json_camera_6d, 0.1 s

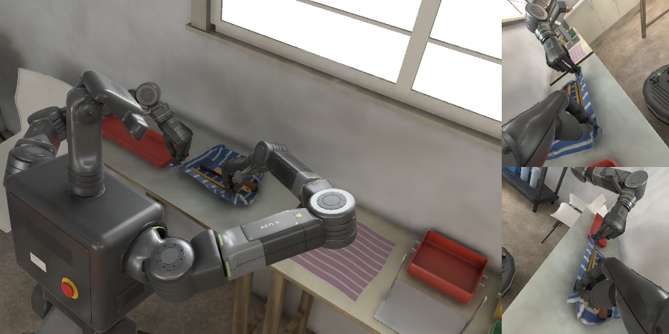R -54 70 1330, -9 74 66, -75 -49 45, 0, tips 15 43 124, 25 49 125, 5 43 123, -10 43 56, -22 42 51. L -230 -23 1421, -4 78 63, -86 -35 38, 0, tips 14 -40 125, 22 -49 125, 7 -45 125, -10 -43 56, -22 -42 51. Base. Camera 1757, 7 -77 -64
{"right": {"position": [-0.054, 0.070, 1.330], "rotation": [-0.658, 0.453, -0.602, -0.747, -0.491, 0.448], "gripper": 0.000, "thumb": [0.015, 0.043, 0.124], "index": [0.025, 0.049, 0.125], "middle": [0.005, 0.043, 0.123], "ring": [-0.010, 0.043, 0.056], "little": [-0.022, 0.042, 0.051]}, "left": {"position": [-0.230, -0.023, 1.421], "rotation": [-0.513, 0.525, -0.679, -0.857, -0.349, 0.379], "gripper": 0.000, "thumb": [0.014, -0.040, 0.125], "index": [0.022, -0.049, 0.125], "middle": [0.007, -0.045, 0.125], "ring": [-0.010, -0.043, 0.056], "little": [-0.022, -0.042, 0.051]}, "base": [0.000, 0.000, 0.000]}

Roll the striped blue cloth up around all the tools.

{"right": {"position": [-0.045, 0.059, 1.330], "rotation": [-0.656, 0.428, -0.622, -0.747, -0.486, 0.454], "gripper": 0.000, "thumb": [0.018, 0.063, 0.115], "index": [0.020, 0.039, 0.121], "middle": [0.005, 0.038, 0.120], "ring": [-0.010, 0.043, 0.056], "little": [-0.021, 0.042, 0.051]}, "left": {"position": [-0.222, -0.034, 1.421], "rotation": [-0.511, 0.503, -0.697, -0.857, -0.353, 0.374], "gripper": 0.000, "thumb": [0.017, -0.064, 0.116], "index": [0.020, -0.037, 0.120], "middle": [0.005, -0.037, 0.120], "ring": [-0.011, -0.043, 0.056], "little": [-0.021, -0.041, 0.051]}, "base": [0.000, 0.000, 0.000]}
